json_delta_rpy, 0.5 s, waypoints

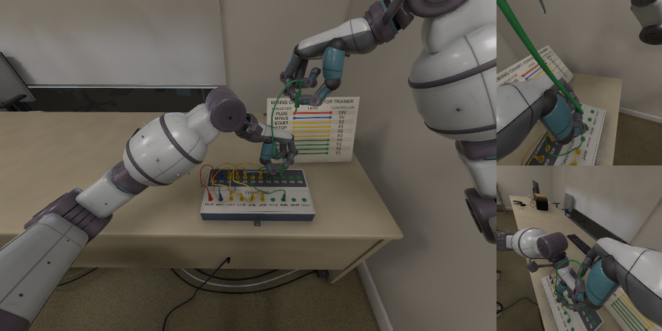R 616 -111 438, -20 29 -94, 76 65 4, 0, tips 25 44 133, 27 69 135, 9 56 79. L 608 -104 227, -27 -24 -93, -63 78 -2, 0, tips 24 -45 133, 28 -70 135, 9 -55 79. Base. Head 0 45. Camera 225 -1 629, 71 0 -71, 0 -100 0

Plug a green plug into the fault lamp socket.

{"right": {"position": {"x": -0.1, "y": -100.0, "z": -80.0}, "rotation": {"roll": 0.0, "pitch": -0.7, "yaw": -0.4}, "thumb": {"thumb_x": 2.8, "thumb_y": 17.5, "thumb_z": -8.7}, "index": {"index_x": 3.4, "index_y": -16.8, "index_z": -11.1}, "middle": {"middle_x": 0.0, "middle_y": 0.1, "middle_z": 0.0}}, "left": {"position": {"x": 9.9, "y": -100.0, "z": -40.0}, "rotation": {"roll": -0.3, "pitch": -1.0, "yaw": 9.9}, "thumb": {"thumb_x": 3.2, "thumb_y": -18.0, "thumb_z": -9.3}, "index": {"index_x": 2.6, "index_y": 17.2, "index_z": -11.1}, "middle": {"middle_x": 0.0, "middle_y": 0.0, "middle_z": -0.1}}, "base": {"forward": -0.1, "left": 0.1, "turn_left": 0.0}}
